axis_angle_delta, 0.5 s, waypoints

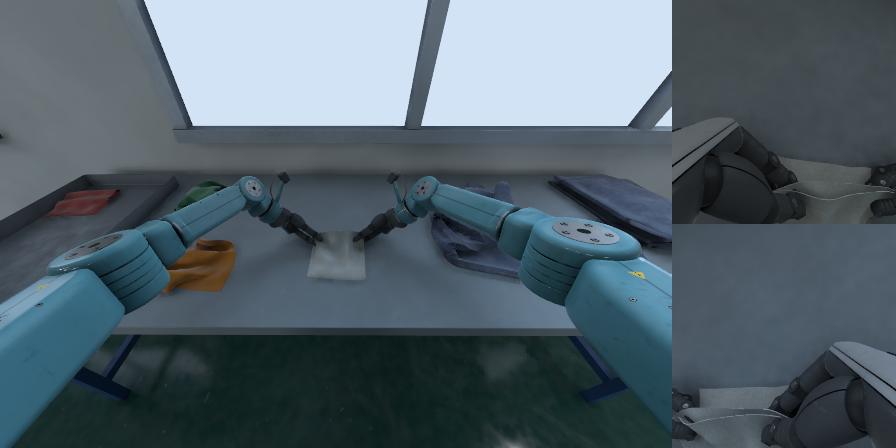R 653 -60 31, -36 86 -37, 60 -9 -79, 0, tips 15 39 126, 22 51 126, 5 52 126. L 653 49 31, -37 -85 -37, -60 -9 80, 0, tips 15 -40 125, 23 -51 126, 3 -49 125. Base. Head 0 40. Camera 198 0 467, 77 0 -64, 0 -100 0

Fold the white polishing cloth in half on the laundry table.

right position: -0.6 -0.3 0.4; rotation: -0.76 0.29 -0.58 0.7; gripper: 0.5; thumb: 0.1 -0.1 -0.2; index: 0.0 0.5 -0.1; middle: -0.1 0.4 -0.1
left position: -0.7 0.4 0.4; rotation: 0.56 0.10 0.82 0.5; gripper: 0.6; thumb: 0.1 0.3 -0.1; index: -0.1 -0.5 0.0; middle: 0.1 -0.8 0.1
base: 0.1 0.0 0.0
head: 0.6 0.0
